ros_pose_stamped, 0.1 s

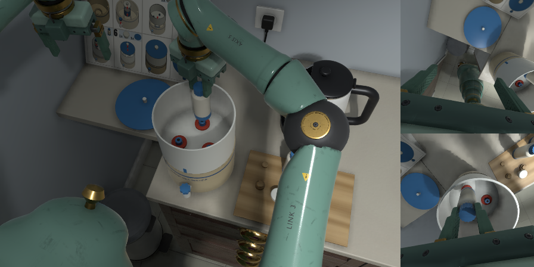R 540 -77 285, 0 0 -100, -50 -87 0, 29. L 561 189 353, 0 0 -100, 0 -100 0, 110. Camera 60 -184 919, 49 12 -86, 14 -99 -6
right_pose: {position: {x: 0.5400, y: -0.0772, z: 0.2850}, orientation: {x: -0.966, y: 0.259, z: -0.002, w: 0.000}}
right_gripper: {position: 0.0292}
left_pose: {position: {x: 0.5606, y: 0.1890, z: 0.3526}, orientation: {x: -1.000, y: 0.000, z: 0.000, w: 0.000}}
left_gripper: {position: 0.1100}

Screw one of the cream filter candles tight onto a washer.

right_pose: {position: {x: 0.5398, y: -0.0767, z: 0.2665}, orientation: {x: -0.966, y: 0.259, z: -0.001, w: 0.000}}
right_gripper: {position: 0.0003}
left_pose: {position: {x: 0.5602, y: 0.1895, z: 0.3525}, orientation: {x: -1.000, y: 0.000, z: 0.000, w: 0.000}}
